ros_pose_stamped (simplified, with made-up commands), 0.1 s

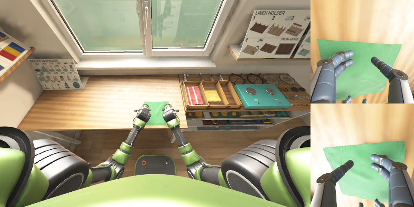R 515 -99 822, 24 -1 -97, -97 4 -24, 40, tips 0 -29 145, 12 28 147, -12 28 147. L 514 78 822, 24 0 -97, 97 2 24, 41, tips 0 30 145, 12 -29 147, -12 -28 147. Base. Head 0 58. Camera 101 0 1646, 53 0 -85, 0 -100 0
right_pose: {position: {x: 0.5148, y: -0.0994, z: 0.8221}, orientation: {x: -0.686, y: 0.717, z: -0.087, w: 0.086}}
right_gripper: {position: 0.0399}
right_thumb: {thumb_x: 0.0000, thumb_y: -0.0292, thumb_z: 0.1453}
right_index: {index_x: 0.0115, index_y: 0.0277, index_z: 0.1468}
right_middle: {middle_x: -0.0115, middle_y: 0.0277, middle_z: 0.1468}
left_pose: {position: {x: 0.5139, y: 0.0784, z: 0.8216}, orientation: {x: 0.693, y: 0.710, z: 0.085, w: 0.085}}
left_gripper: {position: 0.0410}
left_thumb: {thumb_x: 0.0000, thumb_y: 0.0297, thumb_z: 0.1451}
left_index: {index_x: 0.0115, index_y: -0.0286, index_z: 0.1469}
left_middle: {middle_x: -0.0115, middle_y: -0.0283, middle_z: 0.1469}
base: {forward: 0.0000, left: 0.0000, turn_left: 0.000}
head: {pan: -0.001, tilt: 1.013}

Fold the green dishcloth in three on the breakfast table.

right_pose: {position: {x: 0.5156, y: -0.0989, z: 0.8067}, orientation: {x: -0.686, y: 0.717, z: -0.087, w: 0.086}}
right_gripper: {position: 0.0398}
right_thumb: {thumb_x: 0.0000, thumb_y: -0.0292, thumb_z: 0.1454}
right_index: {index_x: 0.0115, index_y: 0.0276, index_z: 0.1468}
right_middle: {middle_x: -0.0115, middle_y: 0.0275, middle_z: 0.1468}
left_pose: {position: {x: 0.5152, y: 0.0784, z: 0.8069}, orientation: {x: 0.693, y: 0.710, z: 0.085, w: 0.086}}
left_thumb: {thumb_x: 0.0000, thumb_y: 0.0303, thumb_z: 0.1450}
left_index: {index_x: 0.0115, index_y: -0.0285, index_z: 0.1470}
left_middle: {middle_x: -0.0115, middle_y: -0.0279, middle_z: 0.1463}
base: {forward: 0.0001, left: -0.0002, turn_left: 0.000}
